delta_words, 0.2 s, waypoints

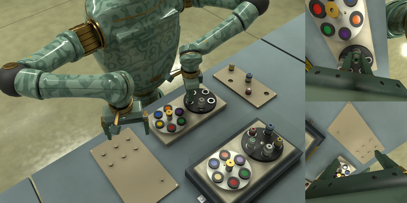R -138 722 524, 0 100 0, -99 0 -11, 108. L 80 839 777, 0 100 0, -10 0 99, 25. Camera 1764, -6 74 67, 100 8 0

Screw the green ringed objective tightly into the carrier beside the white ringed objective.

R right 1 up 1 tipaway 0 L down 1 close 7
